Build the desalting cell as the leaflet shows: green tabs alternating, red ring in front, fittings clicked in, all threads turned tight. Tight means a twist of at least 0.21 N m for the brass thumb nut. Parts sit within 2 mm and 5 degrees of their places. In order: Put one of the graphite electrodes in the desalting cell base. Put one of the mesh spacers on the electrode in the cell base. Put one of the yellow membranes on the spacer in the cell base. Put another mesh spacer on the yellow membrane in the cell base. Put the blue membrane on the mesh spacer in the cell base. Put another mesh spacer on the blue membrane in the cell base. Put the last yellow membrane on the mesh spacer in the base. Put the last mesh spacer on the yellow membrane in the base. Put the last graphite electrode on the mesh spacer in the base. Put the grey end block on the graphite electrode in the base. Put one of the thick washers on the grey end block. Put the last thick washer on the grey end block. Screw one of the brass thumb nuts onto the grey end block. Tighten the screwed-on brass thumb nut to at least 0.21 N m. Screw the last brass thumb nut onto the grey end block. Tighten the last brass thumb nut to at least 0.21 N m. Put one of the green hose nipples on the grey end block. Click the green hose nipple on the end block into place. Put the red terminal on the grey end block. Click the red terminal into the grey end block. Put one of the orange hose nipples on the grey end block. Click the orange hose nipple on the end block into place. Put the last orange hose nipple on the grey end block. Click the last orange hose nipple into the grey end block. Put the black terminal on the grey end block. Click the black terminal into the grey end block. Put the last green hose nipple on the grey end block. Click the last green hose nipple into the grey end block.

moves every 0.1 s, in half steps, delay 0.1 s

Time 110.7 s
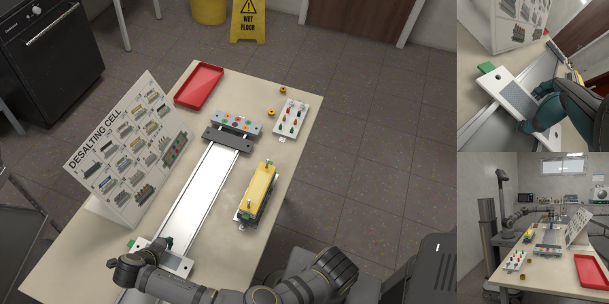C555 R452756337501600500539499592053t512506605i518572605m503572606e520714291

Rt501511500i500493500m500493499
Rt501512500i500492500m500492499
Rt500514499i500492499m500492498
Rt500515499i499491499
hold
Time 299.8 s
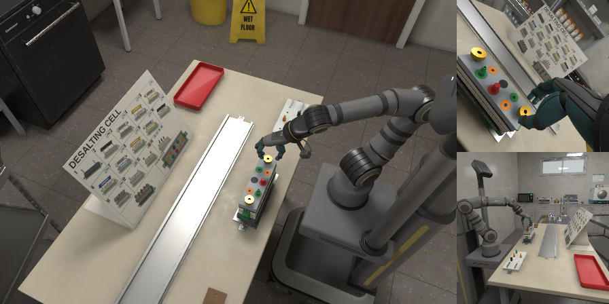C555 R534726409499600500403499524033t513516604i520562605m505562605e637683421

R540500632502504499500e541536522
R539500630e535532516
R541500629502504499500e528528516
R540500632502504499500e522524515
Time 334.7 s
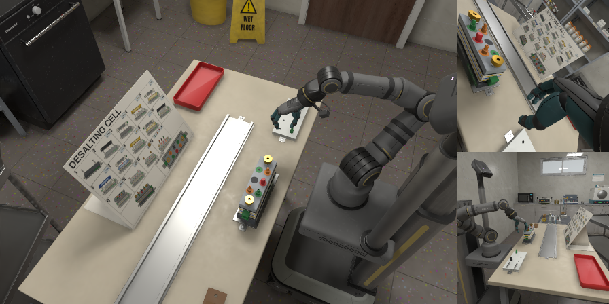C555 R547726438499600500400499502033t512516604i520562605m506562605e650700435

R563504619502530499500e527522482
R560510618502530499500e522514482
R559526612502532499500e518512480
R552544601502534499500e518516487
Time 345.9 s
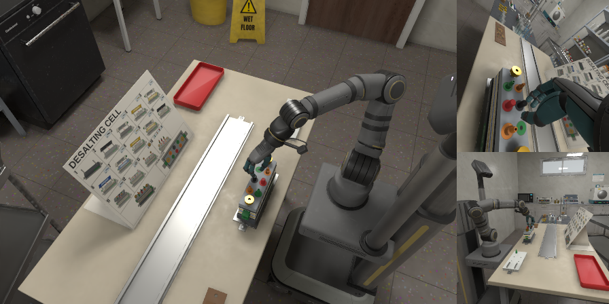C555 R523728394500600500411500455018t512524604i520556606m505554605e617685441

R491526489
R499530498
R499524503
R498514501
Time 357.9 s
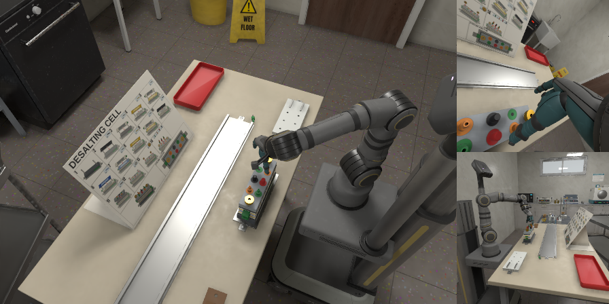C555 R526722402500600500468500595060t513490603i513589604m505537563e610674406

R498496557500478500500t500512501i500483501
R498494587500464500500t500512500i500486500
R499496609500458500500t500511500i500488500
R498498619500454500500t500512500i500487500
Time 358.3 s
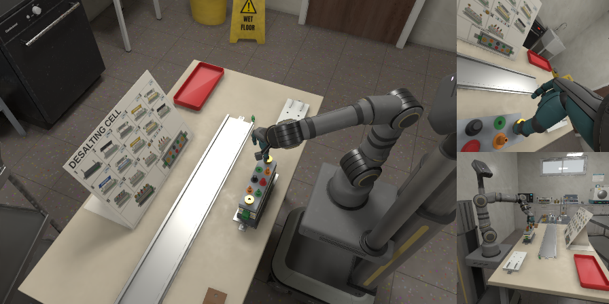C555 R525722411501600500455500589036t513504605i513570605m505536562e614674408

R498500624500452500500t500512500
R498500624500452500500t500510500i500495500
R498500624501452502500t500501500i500498500e525510527
R498500624501452502500t501513497i502484496m500500498e514508531
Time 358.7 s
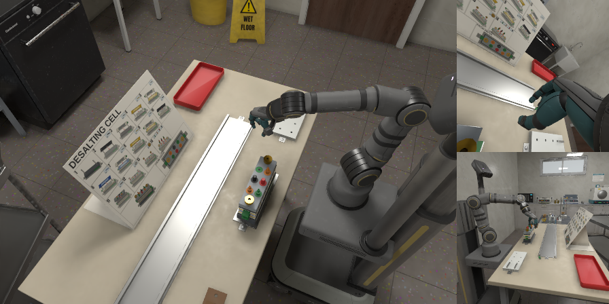C555 R525722432501600500432501573018t513517605i513560605m505536562e622676412

R497500625501452502500t500502500i500498500m500501500e501506537
R498500624501452502500t500509499i500494499m500501500
R497502622500452500500t501519494i501486494m500500498
R498512615503452501500t500499501i499505501m500500501
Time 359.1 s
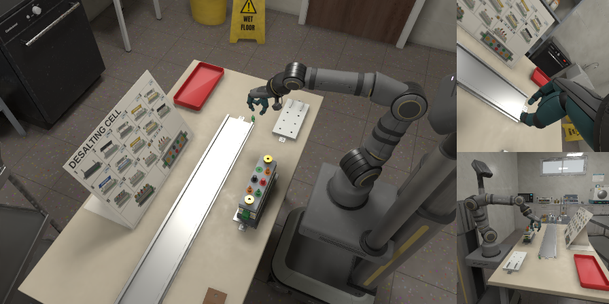C555 R525722453500600499414501550009t513523604i514553604m505537562e623677417

R498520603503452501500i499509502e471508557
R499536589503452501500t499488503e482520573
R500550574500452500500e491532587
R500572556500452500500
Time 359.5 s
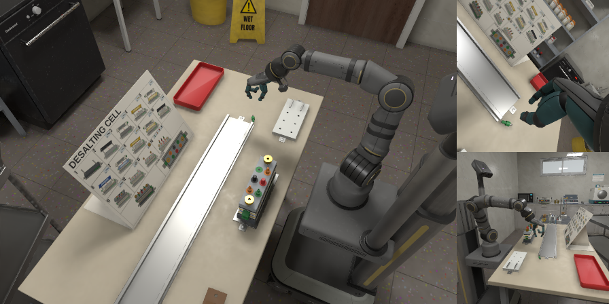C555 R524726471500600500403500523012t513522605i513557605m505537563e619678427

R501588537500454500500
R499594519500466500500
R500592507
R498582501
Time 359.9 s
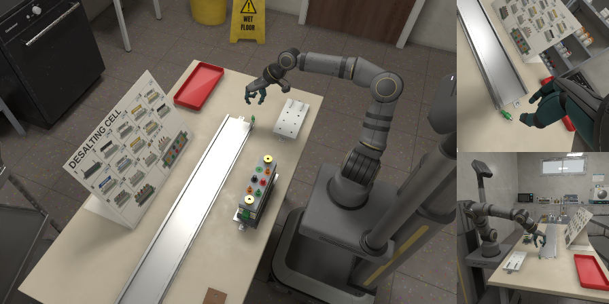C555 R524740477500600500400500499014t513520605i513558605m505537563e619686442

R500572500503498501500
R500548500
R500524500
R500506500500500500500
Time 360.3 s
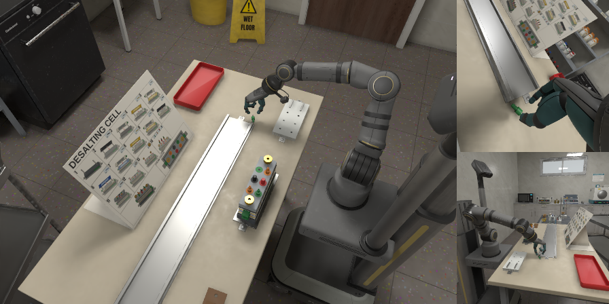C555 R524752477500600501400500497014t513520605i513558605m505537563e619689446

hold
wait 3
R497516499500498500500
R498530497498496501500
R498536497
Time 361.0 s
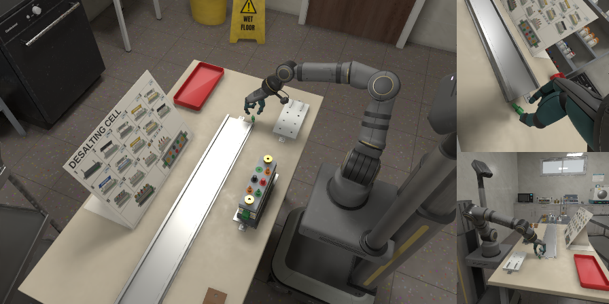C555 R524753477500600501400500497014t513520605i513558605m505537563e619689446

R499528498
R500518500
R498510501
hold
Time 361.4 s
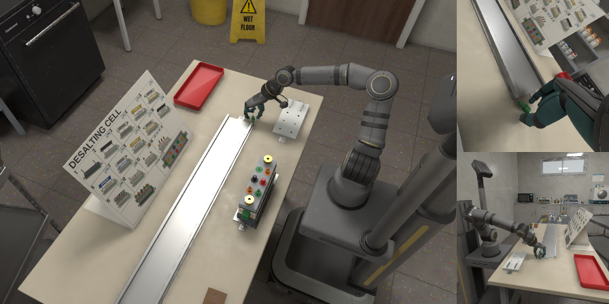C555 R524758476500600500400500495014t513520605i513558605m505537563e619691448

hold
hold
R500500500t500504500i500498500
Rt500506500i500496500
Ri500496500
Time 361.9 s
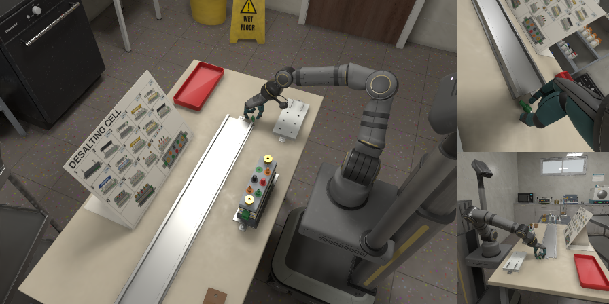C555 R524758476500600500400500495014t513521605i513558605m505537563e619691449

Rt500505500i500496500
Rt500504500i500496500
Rt500504500i500496500
Rt500505500i501495500
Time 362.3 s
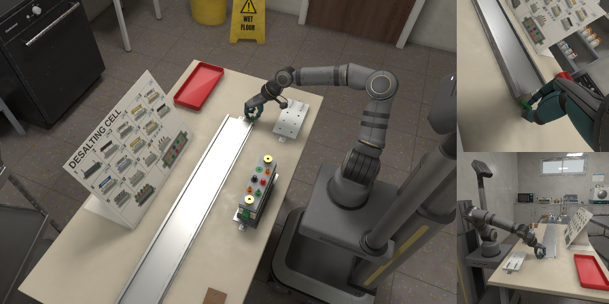C555 R524758476500600500400500495004t513528605i513552605m505537563e619691449

Rt500502500i500498500
Rt500504499i500496499m500500499
Rt501508497i501492497m500500497
Rt501509496i502491496
Rt501511497i502490497m500500497
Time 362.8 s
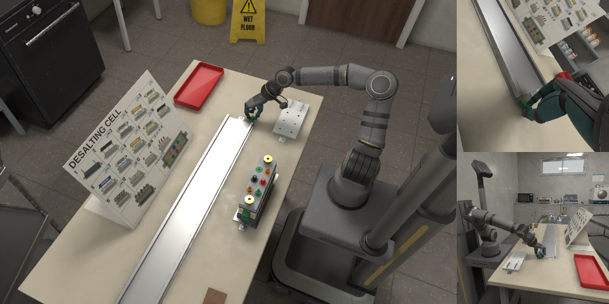C555 R524758476500600500400500495002t513529605i513551605m505537562e619691449

Rm500500497
hold
Rm500500497
hold
hold
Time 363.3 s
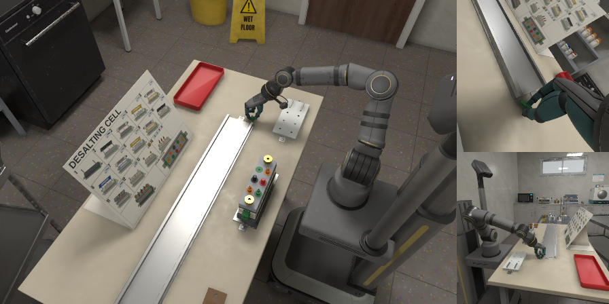C555 R524758476500600500400500495001t513530605i514551606m505537557e619691449

Rm500500498
hold
R500502500
Rm500500498
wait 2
R505496504
R511490510500504500500
R515488510500510500500
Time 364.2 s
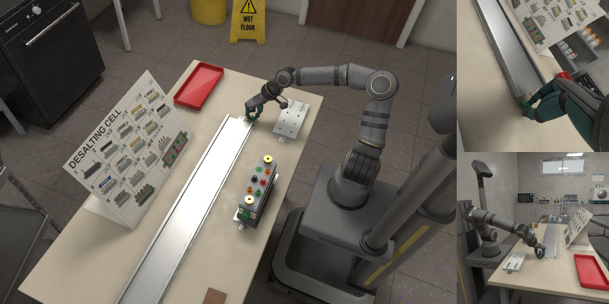C555 R524758476500600500400500495001t513530605i514551606m505537553e619691449

R516490507500516500500
R514496504500520500500
R513498502500522500500
R514500501500524500500
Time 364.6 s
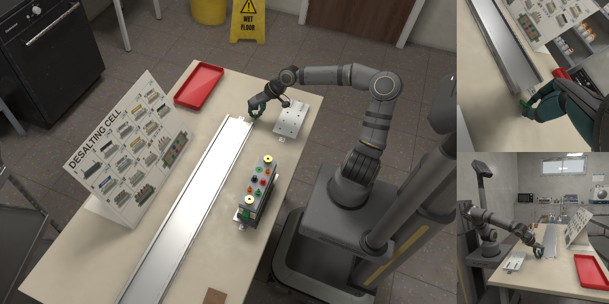C555 R527757477500600500400500501001t513530605i514551606m505537553e621689445

R514500501500524500500
R514500501499524498500
R514500501499524498500
R514498501500524500500
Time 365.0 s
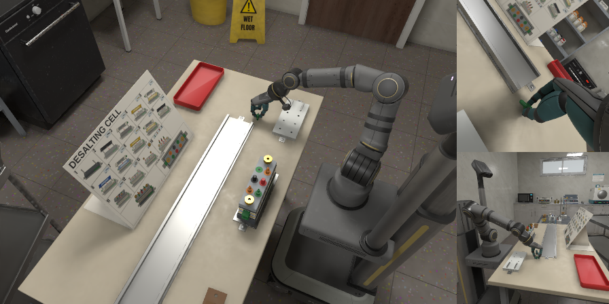C555 R529757478499600500401499516001t513530605i514551606m505537553e621685440

R514500501500524500500
R514500501500524500500
R514500501500524500500
R514500501500524500500
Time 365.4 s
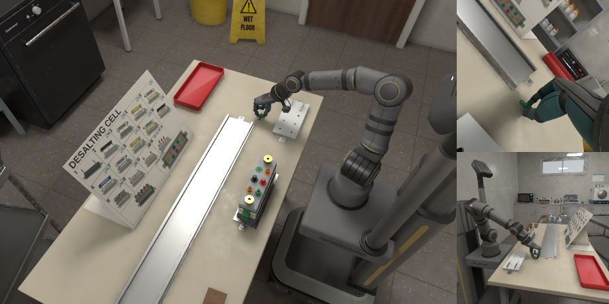C555 R532757478500600500405500530001t513530605i514551606m505537553e620681433

R514500501500526500500
R514500501500526500500t502510497
R513498502500524500500
R513498502500524500500
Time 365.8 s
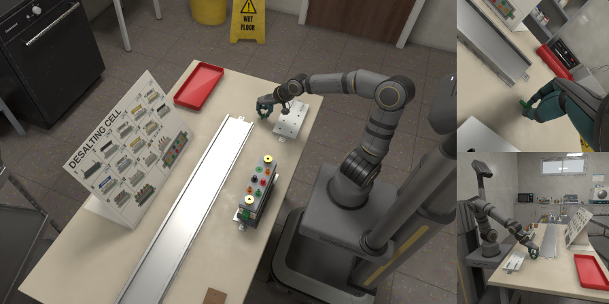C555 R535757478499600500411499546001t513530605i514551606m505537553e617678426

R513498502499524498500
R512502500499522498500
R512504500500518500500
R507508500500512500500
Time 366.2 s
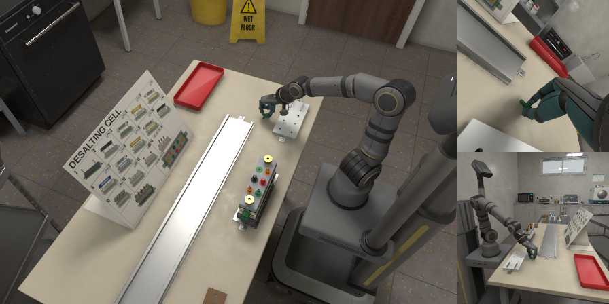C555 R537756478500600500418500557001t514530605i514551606m505537553e614676420

R505510501
R500510500
hold
hold
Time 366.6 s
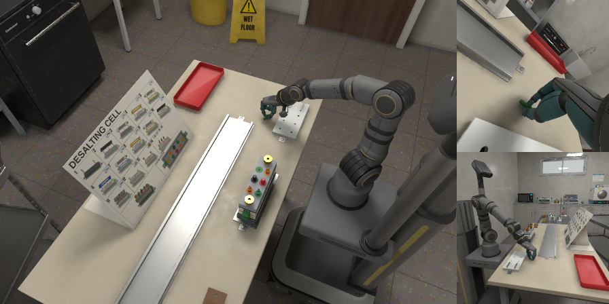C555 R538758478499600500422500562001t514530605i514551606m505537553e613675418

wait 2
Rt501505498i501495498
Rt499500500i500499500
Rt500499500i500501500
Rt500499500i500502500
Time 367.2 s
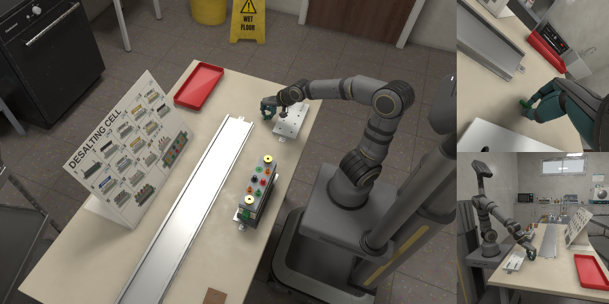C555 R538758478500600500422500562002t513529605i514552606m505537553e613675418

Rt501498500i500502500
Rt500497500i499503500
Rt500492500i500507500m500499503
Ri499505500m500499506
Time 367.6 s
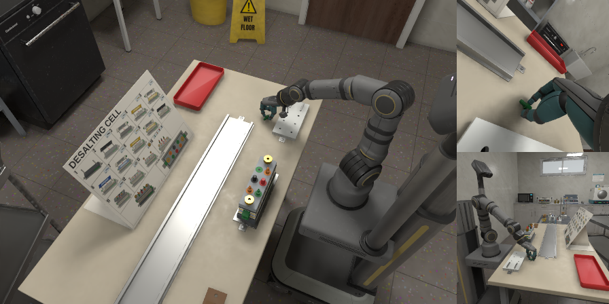C555 R538758478500600500422500562006t514527605i513554606m505537553e613675418

Rt499495500m500499506
Ri499500500m500500505
Rm500500504
Rm500500502
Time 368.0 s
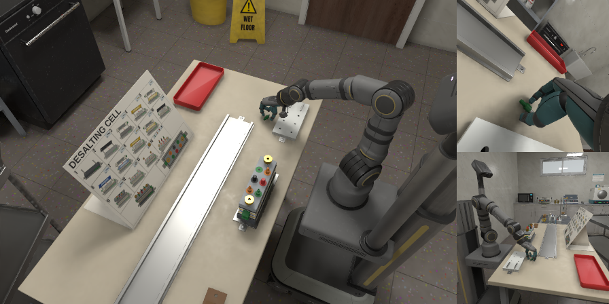C555 R538758478500600500422500562014t513521605i513559606m505536559e613675418

Rm500500502
Rm500501501
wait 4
R498498501507502496500
R494498501515504486500
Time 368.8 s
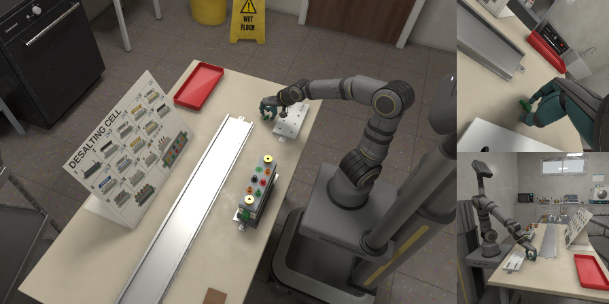C555 R538758478500600500422500562014t513520605i512558606m506537562e613675418

R493500500523504480500
R492502498525502476500
R495502496528500477500
R495502496528500477500
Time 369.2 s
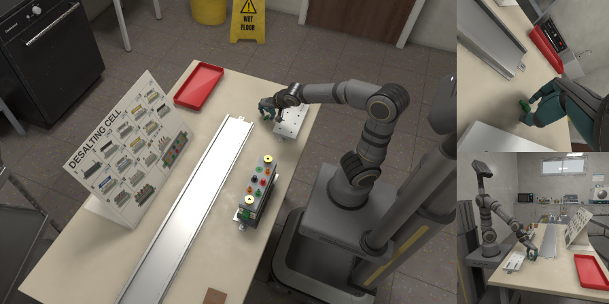C555 R538758478511599512423501563014t513520605i512558606m506537562e608674413

R495502496530500476500
R495502499530500476500
R495502499530500476500
R496502498529500478500
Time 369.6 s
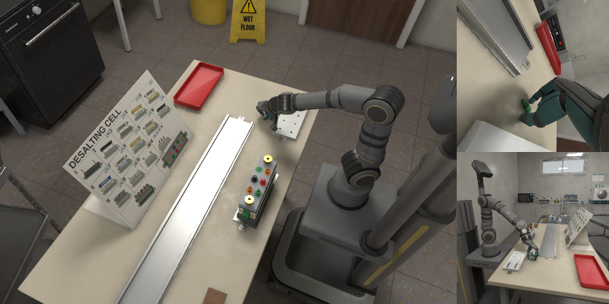C555 R538758478525592529423501564014t513520605i512558606m506537562e604674411

R496502498529500478500
R495504496528500477500t500500499
R495506496530500476500
R496506498530500476500
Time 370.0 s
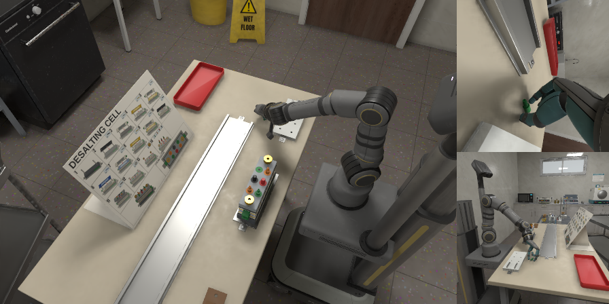C555 R538759478537582544423500564014t513521605i512558606m506537562e599675410

R496504498524500481500
R497502499515500489500
hold
hold
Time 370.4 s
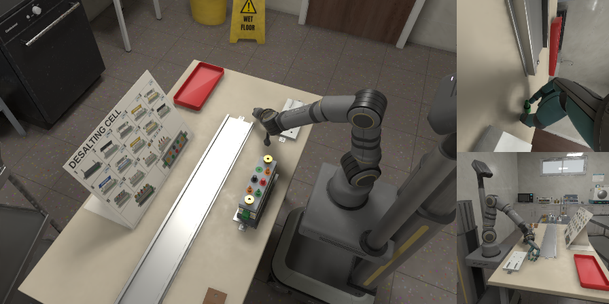C555 R537759478544572554423500564014t512520604i512558606m506537562e593676409

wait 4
Rt500504501i500493500
hold
Rt500504500i501493499
Rt500506500i501492500
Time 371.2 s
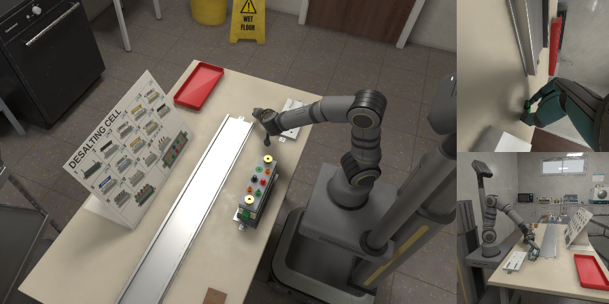C555 R537759478545571554423500564011t512522605i512555606m506537562e593676409

Rt501506500i501494500
Ri501494500
Rt501503499i501495498
Rt501506498i502491497m500500499
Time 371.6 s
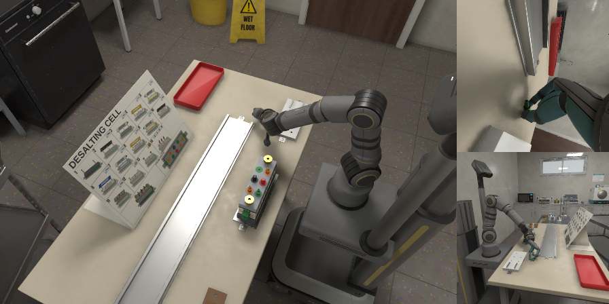C555 R537759478545571555423500564003t513527605i513549607m506537562e593676409

Rt501510496i502488495m500500497
Rt500508497i501492497
Ri501492497m500500497
Rt501505499i501495499m500500497
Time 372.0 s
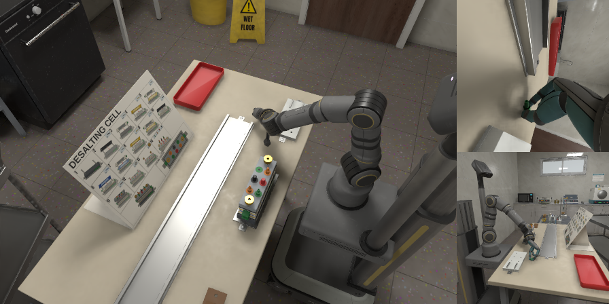C555 R537759478545571555423500564003t513527604i514547606m506537560e593676409

Rt501505499i501496499
Rm500500498
Rt501506498i501495498
Rt501507498i501493498m500500499
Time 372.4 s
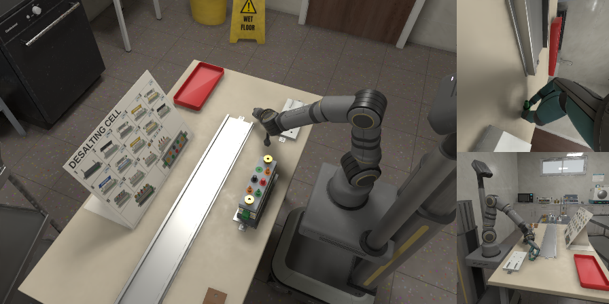C555 R537759477545571555423500564003t513526605i514547606m506537557e593676409

R498494501t501509498i501492497m500500498
R498480501t501507498i501493497
R501468502496500500500i501494498
R505464501490500503500t501505499i501496499
